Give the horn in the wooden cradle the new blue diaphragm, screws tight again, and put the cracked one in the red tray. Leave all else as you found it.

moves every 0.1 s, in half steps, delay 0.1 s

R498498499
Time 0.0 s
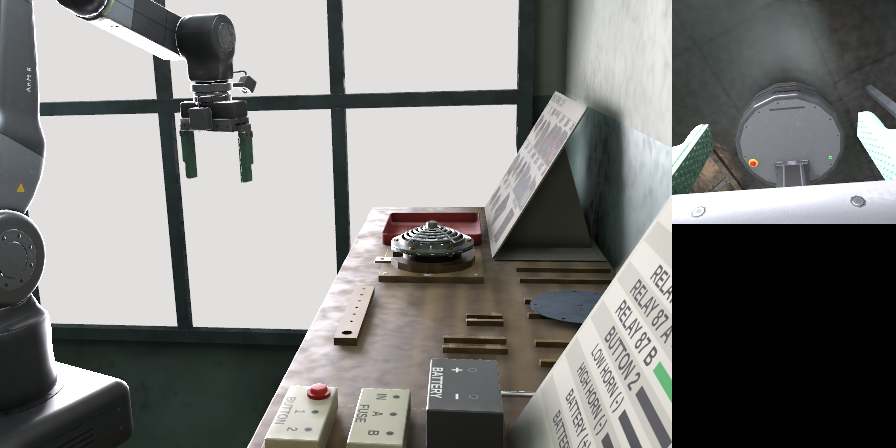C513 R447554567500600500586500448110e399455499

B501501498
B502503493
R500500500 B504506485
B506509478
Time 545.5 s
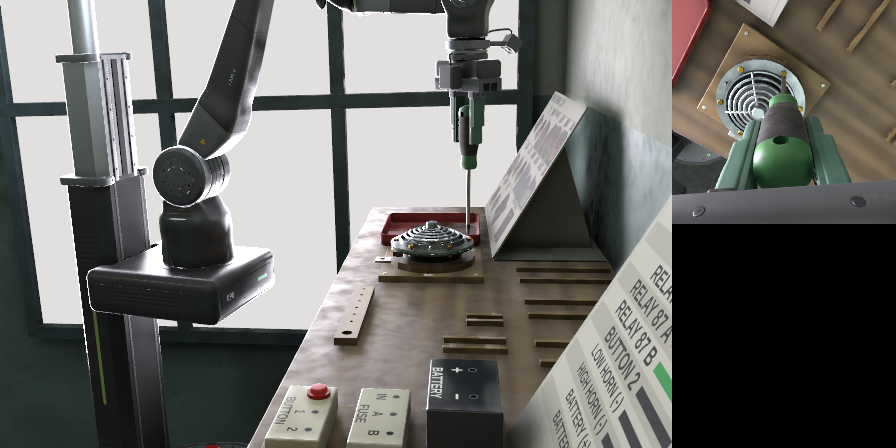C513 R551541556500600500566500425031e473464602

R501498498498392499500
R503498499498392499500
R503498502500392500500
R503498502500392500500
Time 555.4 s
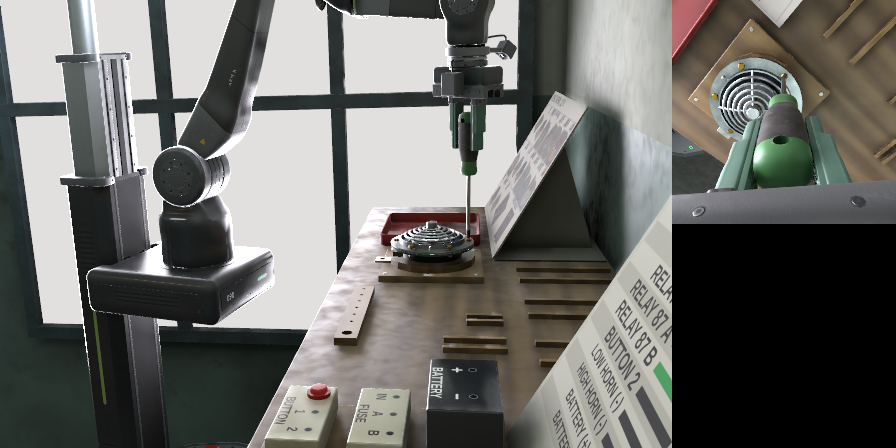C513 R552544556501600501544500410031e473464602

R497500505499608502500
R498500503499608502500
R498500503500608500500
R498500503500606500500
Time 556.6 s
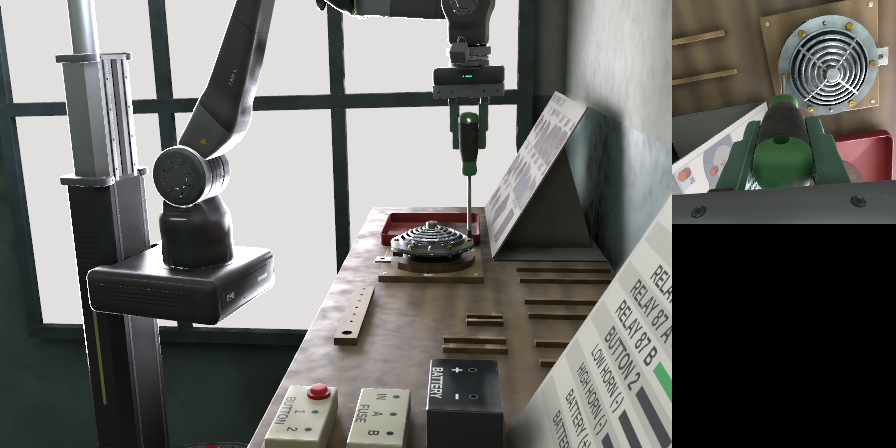C513 R553544557500600499411501545031e474464602

R501500498502606501500
R499500497502608501500
R499500497500608500500
R498498499500600500500
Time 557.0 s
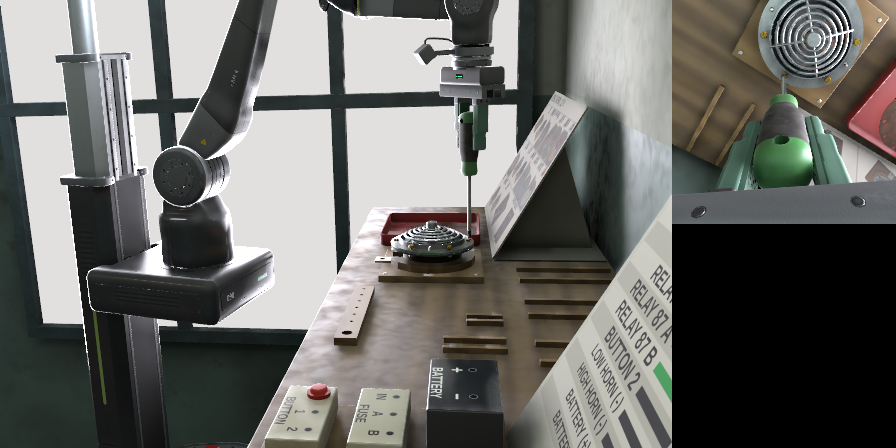C513 R553544556500600500472500596031e475465602

R498490499500562500500
R497484501500514500500
R498484503500458500500
R498492506500412500500
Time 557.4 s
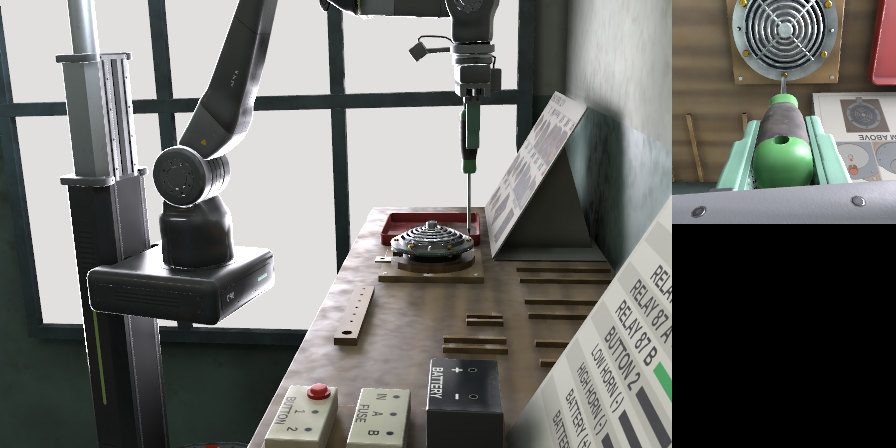C513 R553542556500600500503500600031e475465602

R497496505500396500500
R496498502501394498500
R495498504501392498500
R495500504500392500500
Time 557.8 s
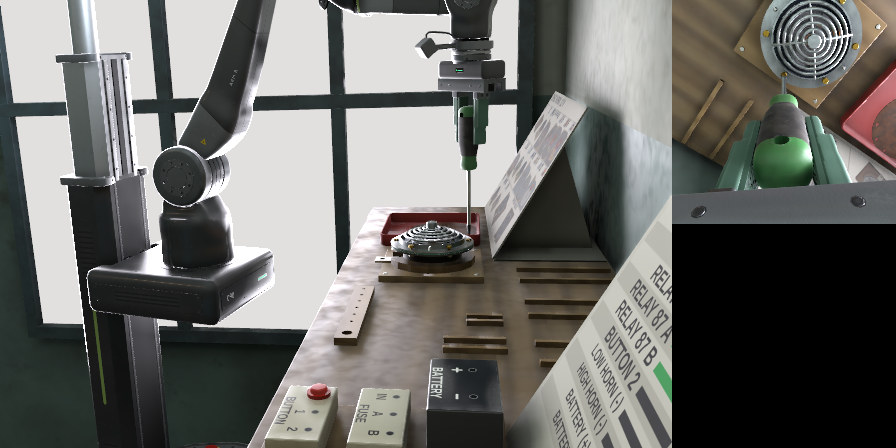C513 R553541557500600500431500572031e474464602

R495498504500394500500
R493498503500394500500
R493498500500392500500
R494498501500392500500
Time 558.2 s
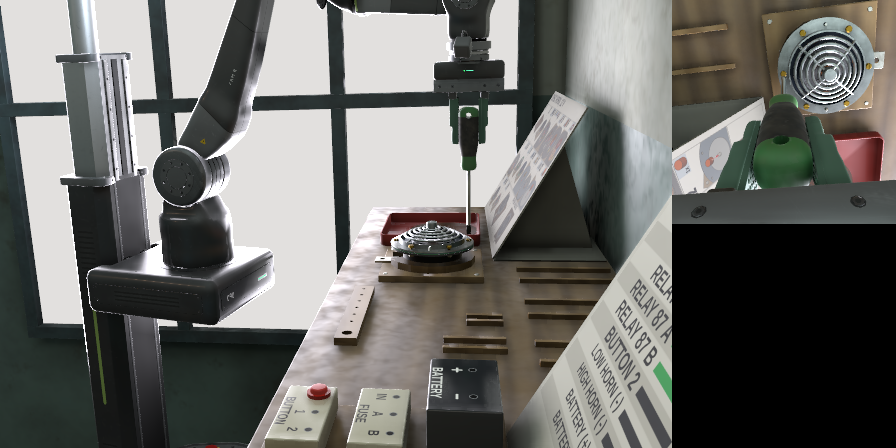C513 R552542557500600500400500498031e473464602

R496498499500392500500
R496498499500392500500
R494498498500392500500
R495498497498394499500
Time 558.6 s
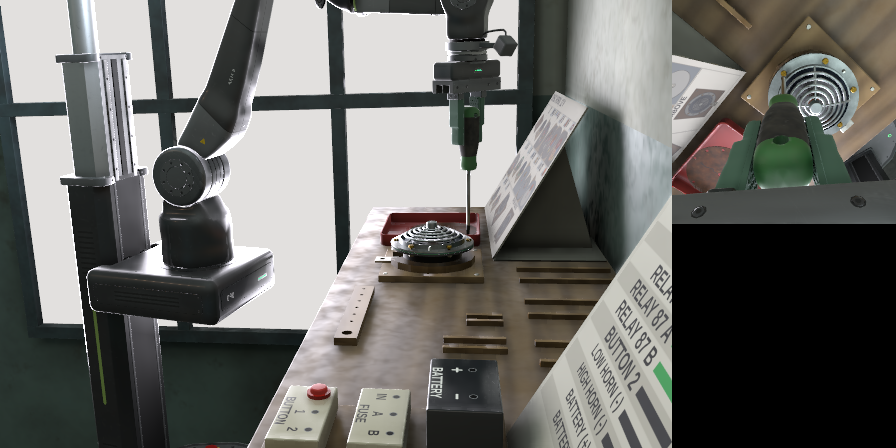C513 R552542557500600500434500425031e473464602

R498498496498394499500
R498498496500392500500
R498498496500392500500
R499498497500392500500
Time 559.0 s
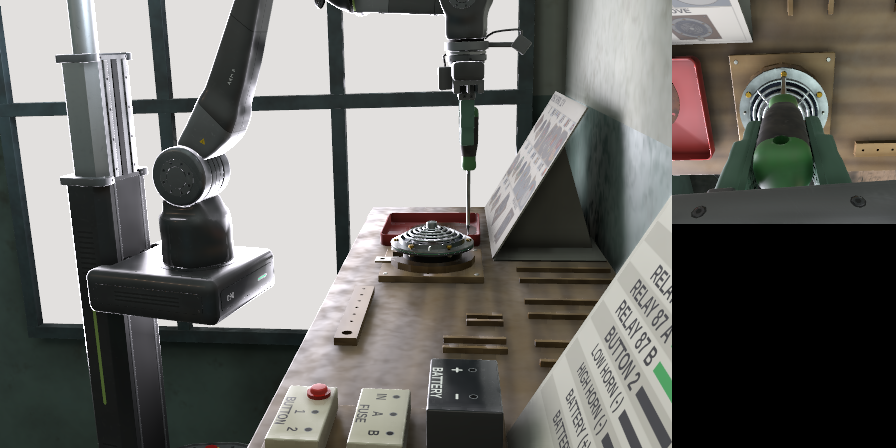C513 R551542556500600500511500401031e473464602

R499498497498392499500
R499498497498392499500
R501498498500392500500
R503498499500394500500
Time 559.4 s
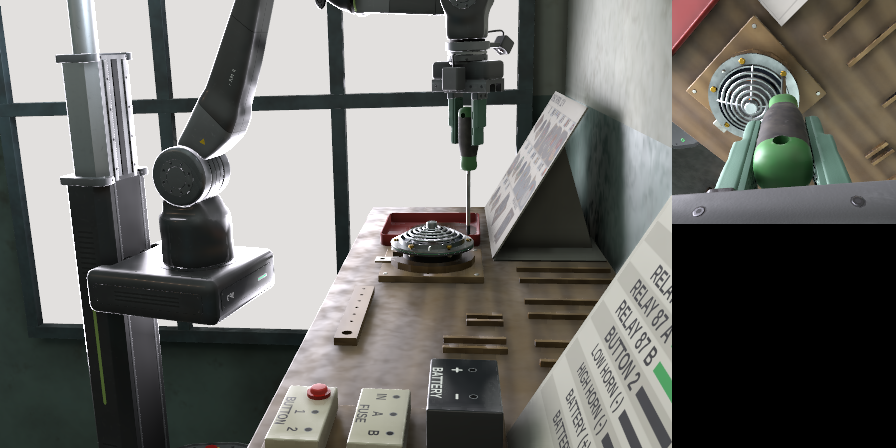C513 R552541556500600500581500441031e473464601

R503498499500394500500
R502498501498392499500
R501498503498392499500
R501498503500392500500
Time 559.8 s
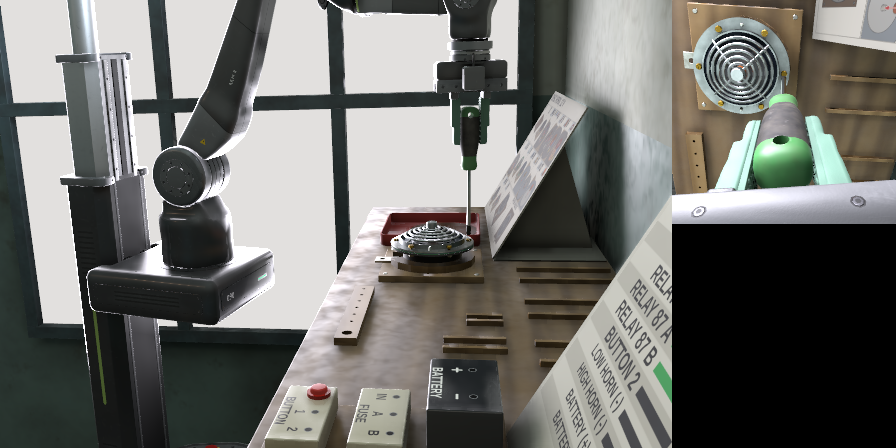C513 R552542555500600500598500519031e474464601

R501498503500392500500
R501500503500400500500
R501506503500438500500
R500512500500488500500
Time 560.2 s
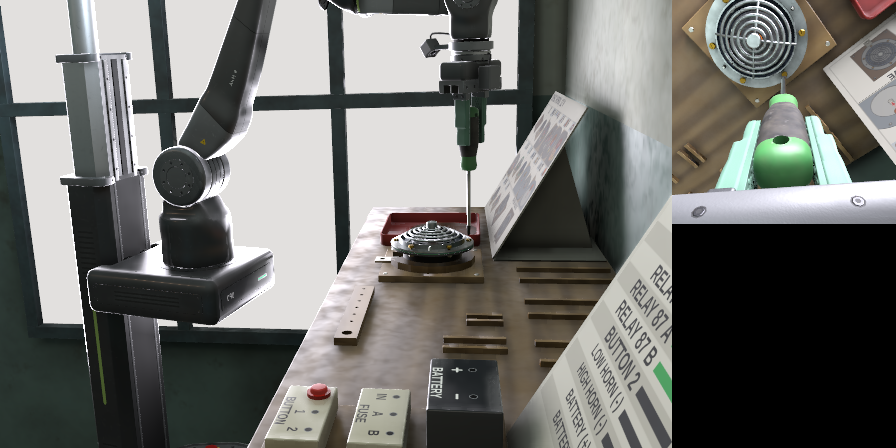C513 R553542556500600500558500581031e475465601

R497510498500544500500
R494504498500586500500
R494502498500604500500
R496502499500608500500
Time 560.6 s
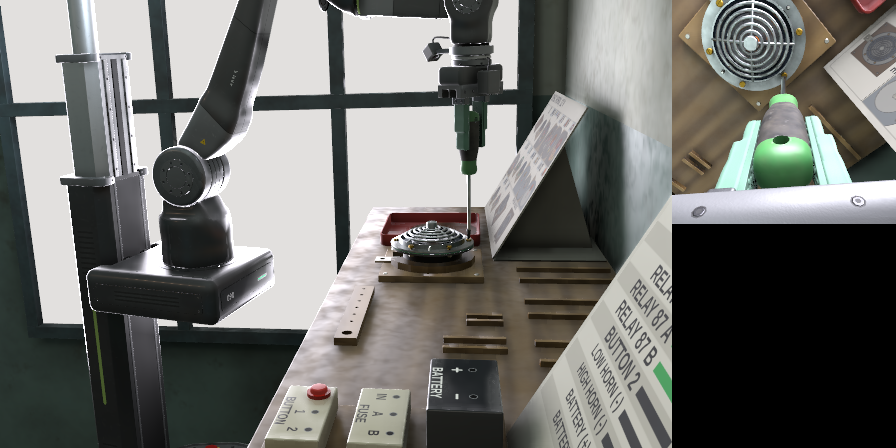C513 R553543555500600500585500552031e475465601

R496502499500610500500
R494504501500610500500
R494504501498608499500
R496504502498600499500
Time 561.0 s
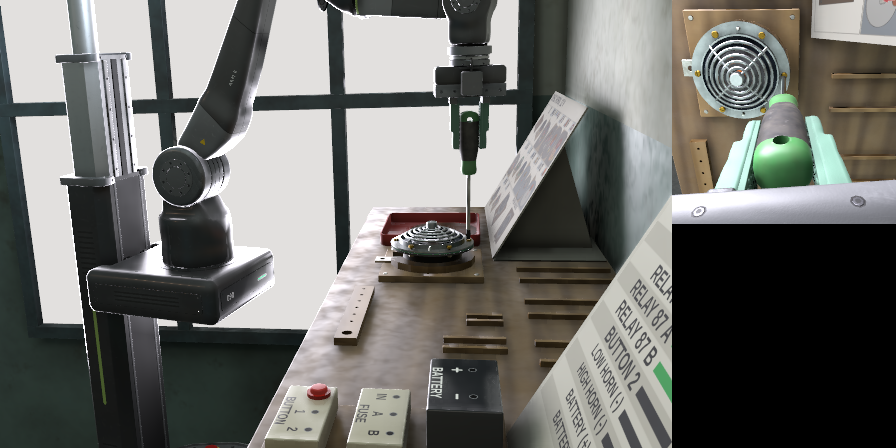C513 R552543555500600501596500472031e474464601

R497504501500562500500
R498504499500522500500
hold
hold
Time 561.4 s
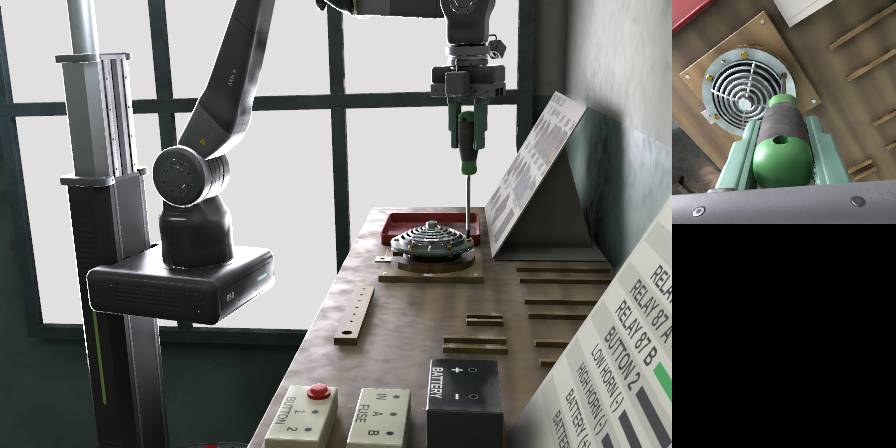C513 R552543556500600501579500438031e474464601

R498504503497546501500
R497504505497592501500
R495504504500608500500
R496504502500608500500
